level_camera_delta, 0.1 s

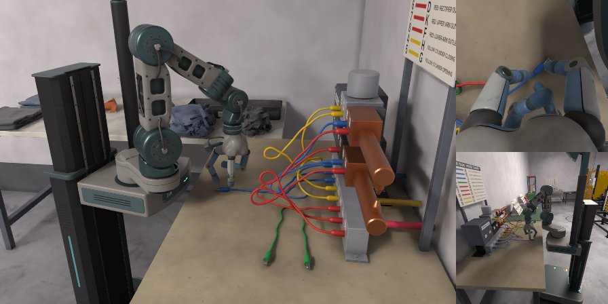R -2 554 1124, -4 100 0, 4 0 100, 17, tips 0 -18 158, 45 0 157, 0 18 157, 23 0 98. Base. Camera 601, -1 38 93, 100 2 0

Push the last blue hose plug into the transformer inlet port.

R500503501t500499500i500500500m500499500r500500501 B500500500
